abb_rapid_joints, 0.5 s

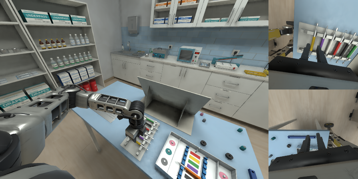R joints 103 98 -109 122 -95 86 109, 300 -420 150, 0 0 -100, -100 -9 0, 22. L joints 66 45 -89 117 -113 84 -25, 355 149 53, 0 0 -100, 99 -14 0, 24. Torso joints 480. Base. Camera 119 40 533, 74 38 -55, 46 -89 0
T_ROB_R: MoveAbsJ [103.2,97.8,-109.3,121.5,-94.9,85.6,108.9], vmax, fine, tool0;
T_ROB_R: g_MoveTo 22.3;
T_ROB_L: MoveAbsJ [66.1,44.8,-89.3,117.2,-112.7,83.5,-24.6], vmax, fine, tool0;
T_ROB_L: g_MoveTo 23.6;
Set_torso [479.9];
Set_base [0.0,0.0,0.0];

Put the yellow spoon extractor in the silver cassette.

T_ROB_L: MoveAbsJ [63.4,44.1,-90.9,114.9,-115.8,80.8,-24.7], vmax, fine, tool0;
